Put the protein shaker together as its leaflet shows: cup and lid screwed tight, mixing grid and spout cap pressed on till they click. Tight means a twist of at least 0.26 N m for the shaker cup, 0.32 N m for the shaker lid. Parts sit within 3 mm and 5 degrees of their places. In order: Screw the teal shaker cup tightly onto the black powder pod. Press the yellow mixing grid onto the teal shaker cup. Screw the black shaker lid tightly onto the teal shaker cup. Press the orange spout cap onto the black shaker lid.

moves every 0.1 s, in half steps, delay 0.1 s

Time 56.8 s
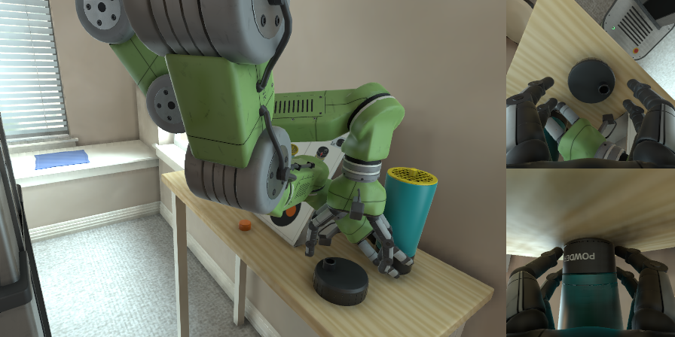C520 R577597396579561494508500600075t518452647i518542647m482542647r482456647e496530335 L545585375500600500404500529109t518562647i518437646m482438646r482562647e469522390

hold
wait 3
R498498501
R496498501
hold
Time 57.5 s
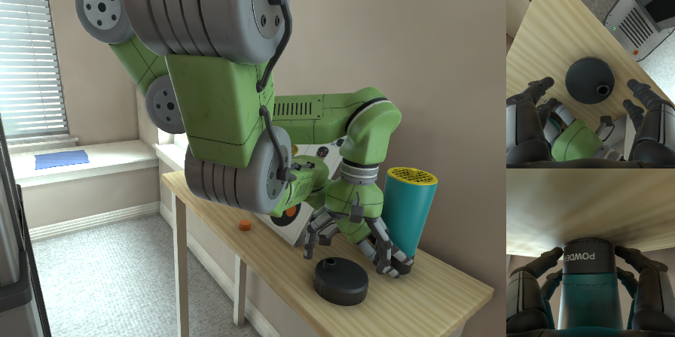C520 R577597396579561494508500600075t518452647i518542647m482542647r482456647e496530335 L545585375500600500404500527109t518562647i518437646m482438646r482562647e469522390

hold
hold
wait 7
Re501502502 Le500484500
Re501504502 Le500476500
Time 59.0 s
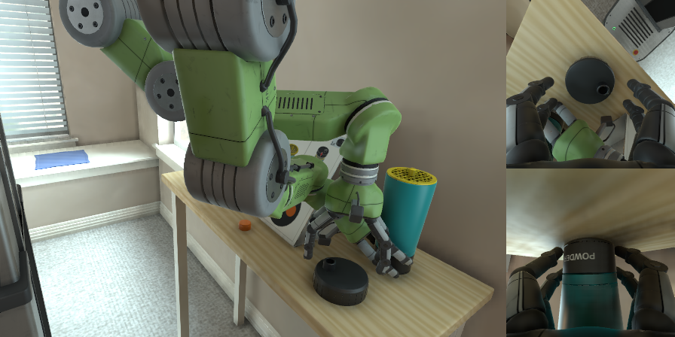C520 R577597396579561494508500600075t518452647i518542647m482542647r482456647e496531335 L545585375500600500404500527109t518562647i518437646m482438646r482562647e469515390

Re501496504 Le504466499
Re501500502 Le506462498
Re500504500 Le506460498
Re498502501 Le508458498
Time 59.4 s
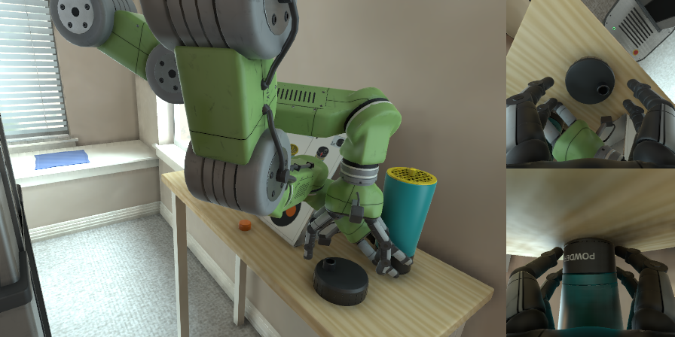C520 R577597396579561494508500600075t518452647i518542647m482542647r482456647e496530335 L545585375500600500404500527109t518562647i518437646m482438646r482562647e470508390

Re500500500 Le510456497
Re501500504 Le514454496
Re501500504 Le514454496
hold
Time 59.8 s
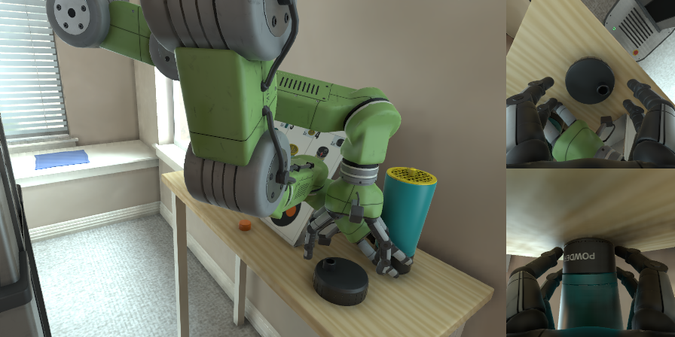C520 R577597396579561494508500600075t518452647i518542647m482542647r482456647e496531335 L545585375500600500404500527109t518562647i518437646m482438646r482562647e473498389

Le506488498
hold
hold
hold
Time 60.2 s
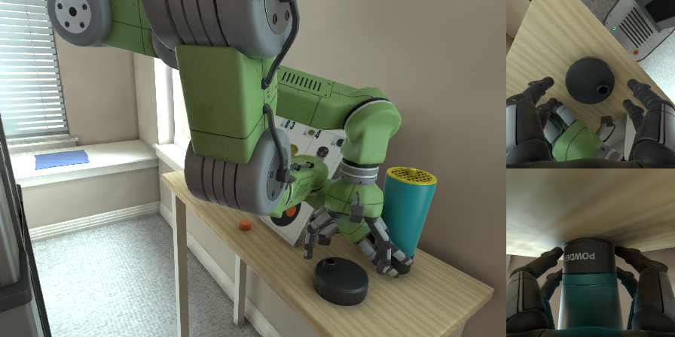C520 R577597396579561494508500600075t518452647i518542647m482542647r482456647e496530335 L545585375500600500404500527109t518562647i518437646m482438646r482562647e473497389

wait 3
L498508499
L499518498e502514499
Re501500502 L499532498e502528499
Re499496504 L499542498499500498500e502534499
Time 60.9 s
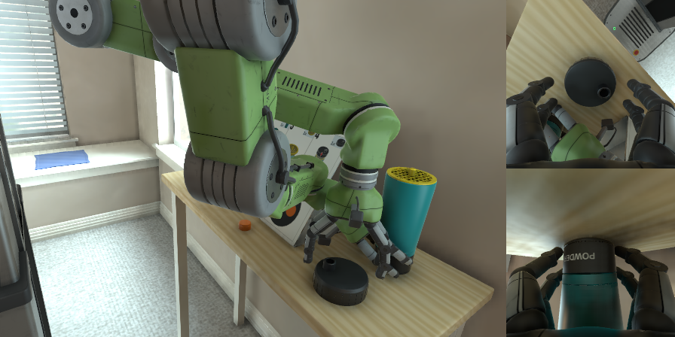C520 R577597396579561494508500600075t518452647i518542647m482542647r482456647e496531334 L545589375500600500404500527109t518562647i518437646m482438646r482562647e474500389

Re501494504 L498542501e502532499
L498538501e502530499
Re501500502 L498524501e500524500
L498514501e498514501
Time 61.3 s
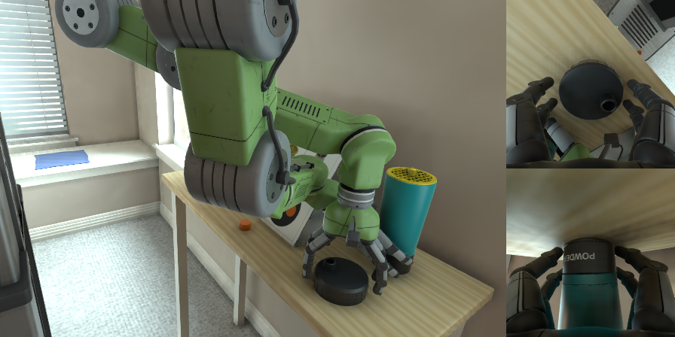C520 R577597396579562494508500600075t518452647i518542647m482542647r482456647e496531334 L545597375500600500404500527109t518562647i518437646m482438646r482562647e474506389

Le500504500
hold
hold
hold
hold
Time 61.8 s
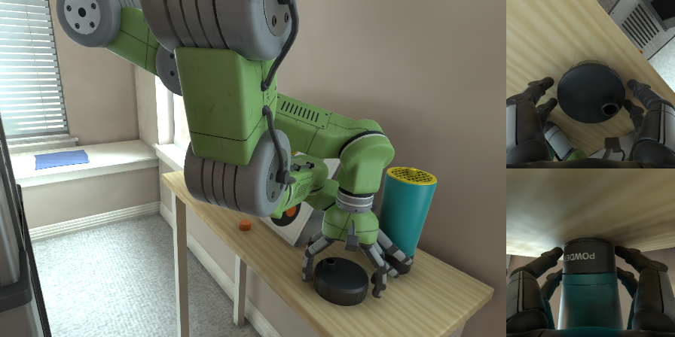C520 R577597396579561494508500600075t518452647i518542647m482542647r482456647e496530335 L545598375501600500404501527109t518562647i518437646m482438646r482562647e474506389

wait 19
L496500499t500498500i500502500m500502500r500498500
Rt500504500i500492499m500492499r500511499 Lt500492500i500508500m500508500r500493500
Rt500511500i500483498m500484498r500519498 L496498499t500488500i500512500m500513500r500488500
Rt500516498i500476495m500476495r500527495 Li500512500m500513500r500488500
Rt500514499i500476496r500528495 Lt500494500i500505500m500506500r500495500
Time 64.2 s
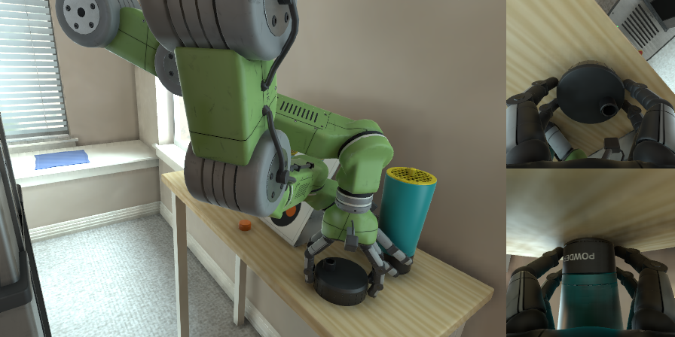C520 R577597396579562494508500600070t518455647i518541646m482540647r482456647e496530335 L545598375501600500404501527088t518552647i518448646m482447646r482553647e474507389

Lt500507500i500501500m500501500r500499500
Lt500501501i500510501m500511501r500490501
Lt500492501i500520500m500521500r500480500
Lt500484500i500527498m500528498r500472498
Lr500471498
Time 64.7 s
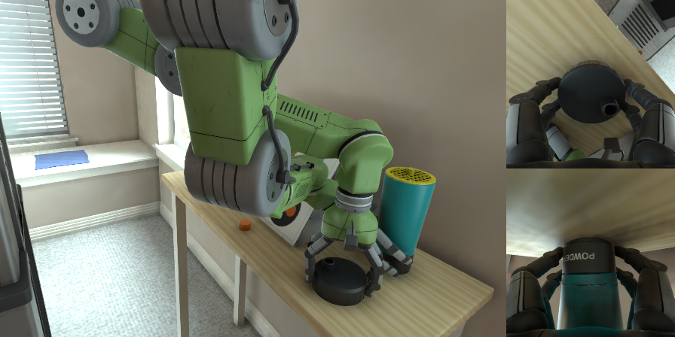C520 R577597396579562494508500600069t518455647i518540646m482540647r482457647e496530335 L545598375501600500404501527085t518553647i518452647m482451647r482553647e474507389

L498494501t500487500
L498488499
L500472492
L504454484
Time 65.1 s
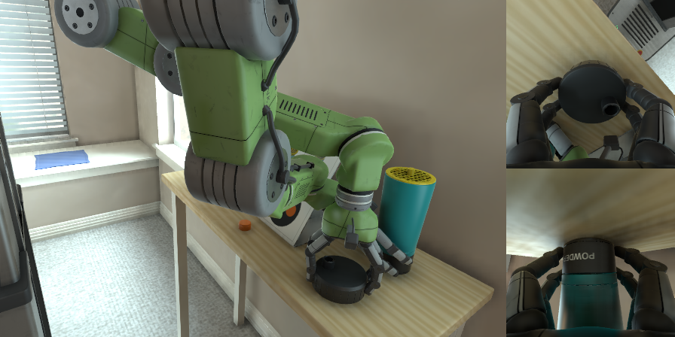C520 R577597396579562494508500600069t518455647i518540646m482540647r482457647e496530335 L545595374501600500404501527085t519553647i518452647m482451647r482553647e473506389

L508430475
L510414468
L517400462
L523394463
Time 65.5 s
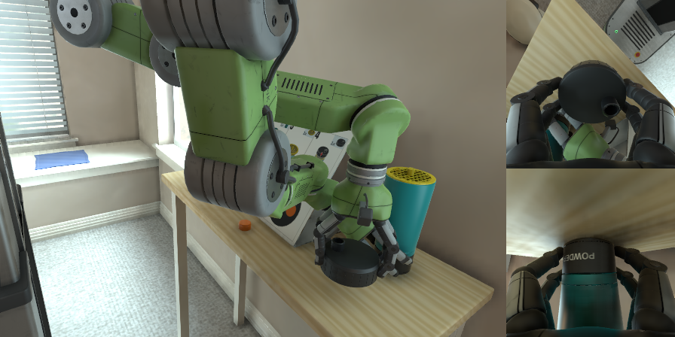C520 R577597396579562494508500600069t518455647i518540646m482540647r482457647e496530335 L547578368501600500404501527085t519553647i518452647m482451647r482553647e473501387

L529392478
L534392497
L540392520
L545398538
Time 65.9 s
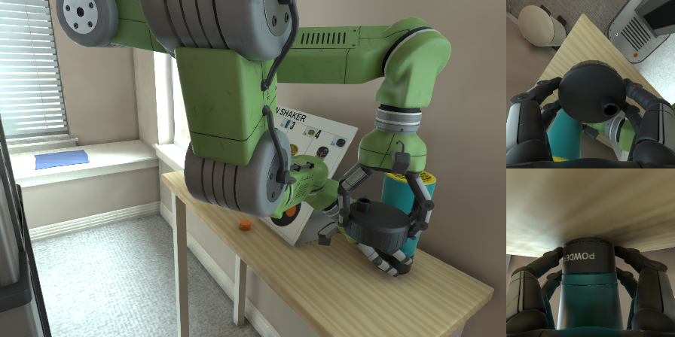C520 R577597396579562494508500600069t518455647i518540646m482540647r482457647e496530335 L555556367501600500404501527085t519553647i518452647m482451647r482553647e479491386

L549404551
Re501498502 L551414559e550458518
L551434567e552466524
Re501498502 L551456578e551474530
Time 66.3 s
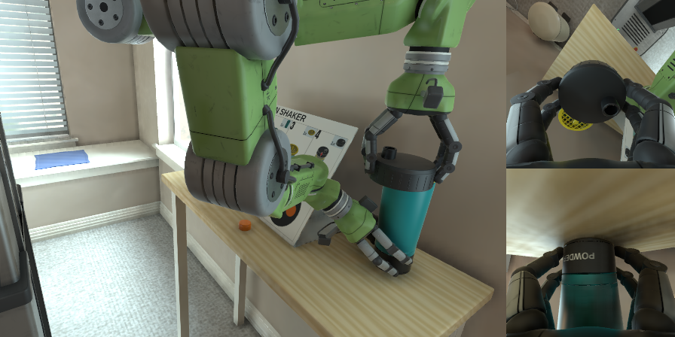C520 R577597396579562494508500600069t518455647i518540646m482539647r482457647e496530335 L566539379501600499404501527085t519553647i518452647m482451647r482553647e489482390

L549484584e550484534
Re501498504 L547504585
L538516573
L528516559501500498500
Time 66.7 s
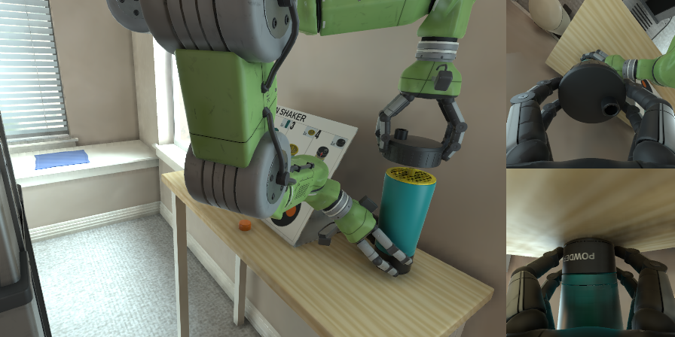C520 R577597396579562494508500600069t518455647i518540646m482539647r482457647e496530335 L576538396500600499404500527085t519553647i518452647m482451647r482553647e499477397

L514518538
L507512519
hold
hold
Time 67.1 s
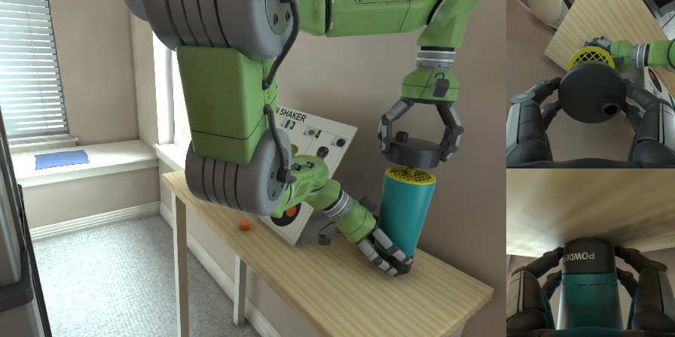C520 R577597396579562494508500600069t518455647i518540646m482539647r482457647e496530334 L579541401500600500404500527085t519553647i518452647m482452647r482553647e501477399

hold
L494500493t500488500i501522498m501523498r501474498
L495504487t499490500i501519498m501520498r501476499
L492508477t499492501i501517499m501518499r501478500
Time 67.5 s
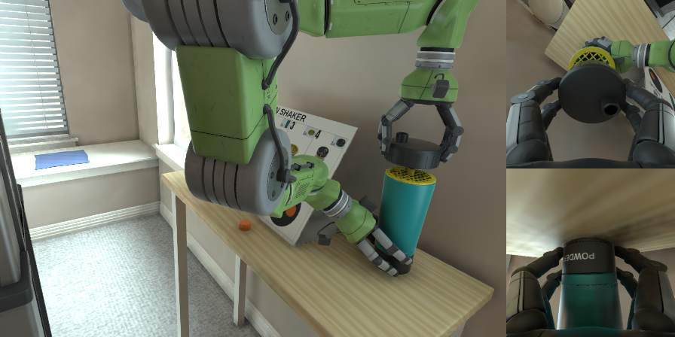C520 R577597396579562494508500600069t518455647i518540646m482539647r482457647e496530335 L579542400501600500404500527085t519553647i518452647m482451647r482553646e501478399

L489512472t499493501i501516499m501517499r501480500
L490516476i501515500m501515500r501481500
L492518486i501514500m501514500r501481500
L495518495t500493500i501513499r501482500
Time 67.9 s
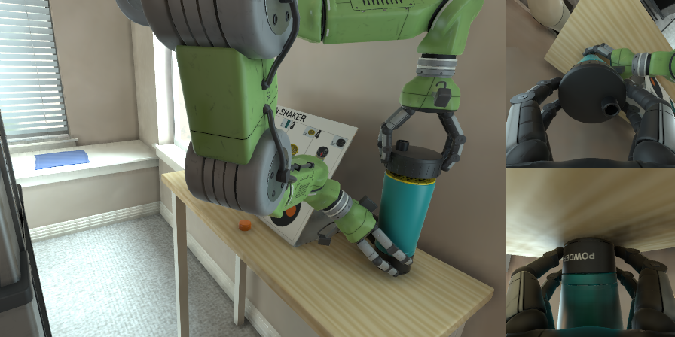C520 R577597396579562494508500600069t518455647i518540646m482539647r482457647e496530335 L577545395501600500404500527086t518554648i518452647m482451647r482553647e500481396

L496516499t500494500i501513499r501482500
L498514501500510500500
L498512499500526500500i501513500m501514500r501483500
L496506499500554500500i501513500m501513500r501483500
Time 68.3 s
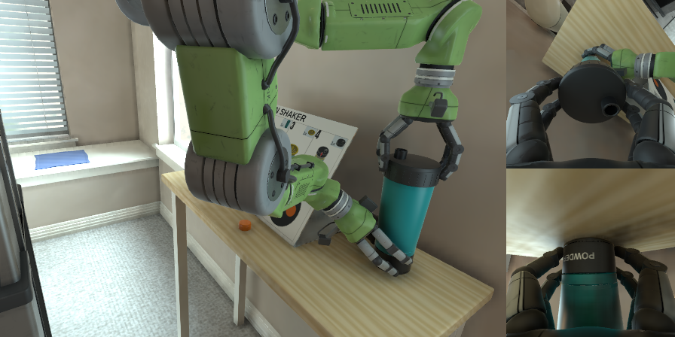C520 R577597396579562494508500600069t519455647i518540646m482539647r482457647e496530335 L578548395501600500406501535086t519554647i518452647m482451647r482553647e500482396

L494504500500580500500i501513500m501513500r501483500e500504500
L494504500500600500500
Re501500502 L492504500501610502500e500506500
L492504500501616502500
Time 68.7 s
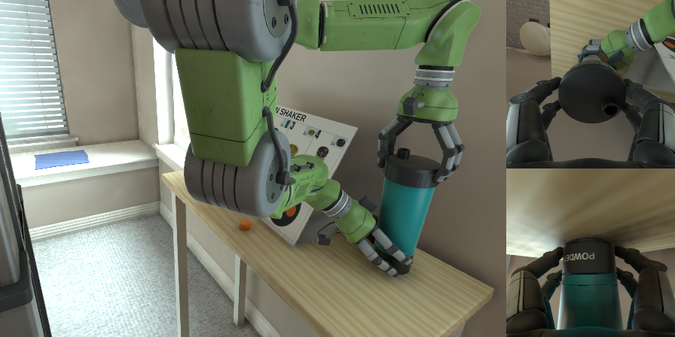C520 R577597396578562494508500600069t519455647i518540646m482539647r482457647e496531335 L577548395501600500449501586086t519554647i518451647m482451647r482553647e499482396

L492504500501616502500e500500500
L492504500501616502500
L492504500501616502500e500498500
L494504502502616499500e500504500
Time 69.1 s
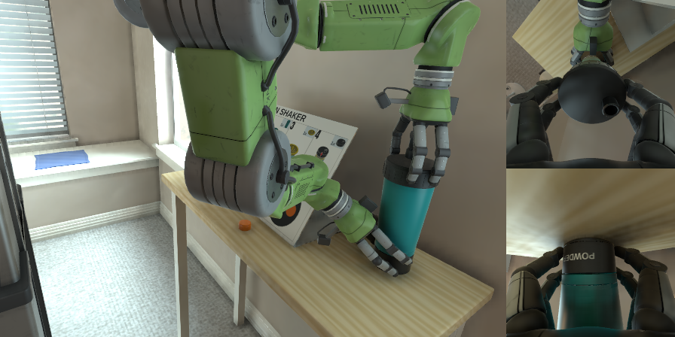C520 R577597396578562494508500600069t519455647i518540646m482539647r482457647e496531335 L577549395500600500530500596086t519554647i518451647m482451647r482553647e499482396

L494504502502616499500
Re501498502 L495504503501616502500e502504501
L495502503501616502500
L495502503500616500500e501500502
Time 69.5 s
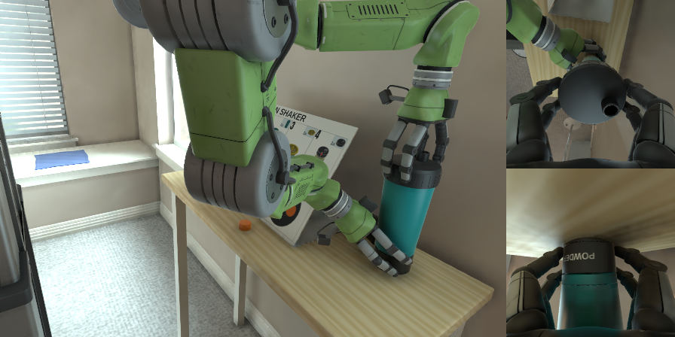C520 R577597396578562494508500600069t519455647i518540646m482539647r482457647e496531335 L577549395500600500591500542086t519554647i518451647m482451647r482553647e499482397

L495502503502616499500e500500500
L495502503502614499500
Re501498502 L497502503502614499500e502504501
L497502503501614502500
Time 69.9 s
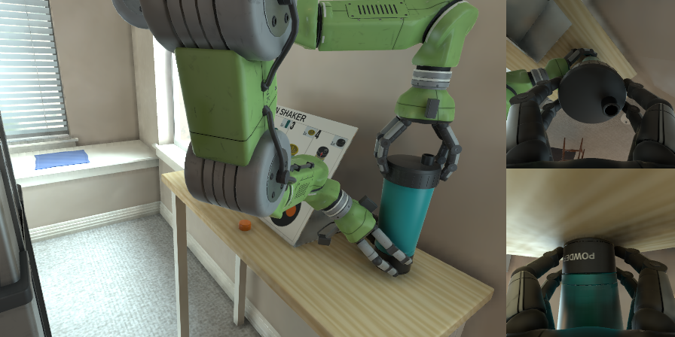C520 R577597396579562494508500600069t519455647i518540646m482539647r482457647e496530335 L576549396500600500592500461086t519554647i518452647m482451647r482553647e499482397

L499502502501616502500e504500501
L499502502500616500500
Re500500500 L499502502500614500500e502506501
L498502501502614499500
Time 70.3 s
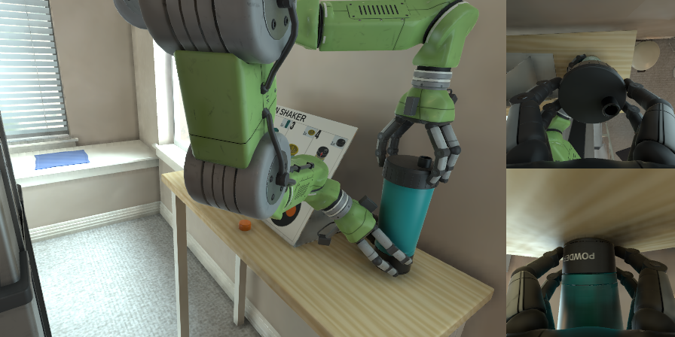C520 R577597396578562494508500600069t519455647i518540646m482539647r482457647e496531334 L577549396500600500532500405086t519554647i518452647m482451647r482553647e499482397

L498502501502614499500
Re501498502 L498502501500612500500e504500501
L498502501501604502500
L498502501500580500500
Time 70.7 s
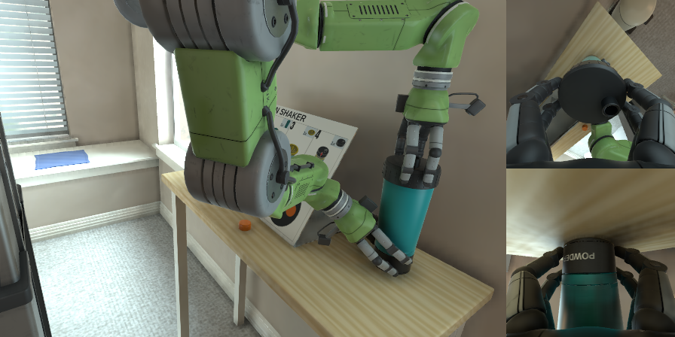C520 R577597396579562494508500600069t519455647i518540646m482539647r482457647e496530335 L577549396500600501455501411086t519554647i518452647m482451647r482553647e500481397

L498502499500552500500t499495501i501513500m501513500r501483500
L496500499500526500500i501513500m501513500r501483500
Li501512500m501513499r501483500
Li501512500m501513499r501483500
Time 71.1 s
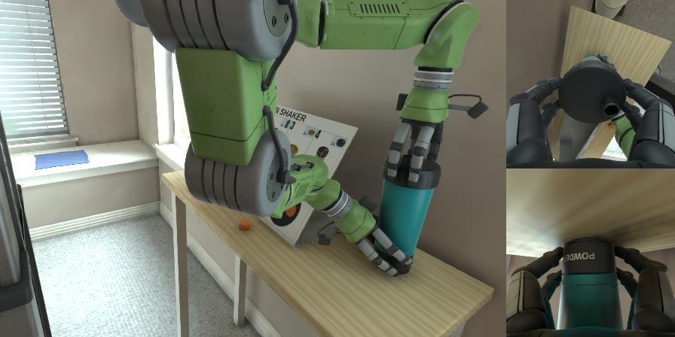C520 R577597396578562494508500600069t519455647i518540646m482539647r482457647e496530335 L577549396501600500434501425086t518554648i518452647m482451647r482553647e500481397

Li501512500m501513500r501483500
Lt500496500i501509500m501510500r501487500
Lt500499500i500503500m500503500r500496500
Lt500501500i500499500m500499500r500501500
L498502501500498500500t500501500i500499500m500499500r500501500
L498500501500490500500t500502500i500498500m500498500r500502500
L498500501500466500500t500503500i500498500m500498500r500502500
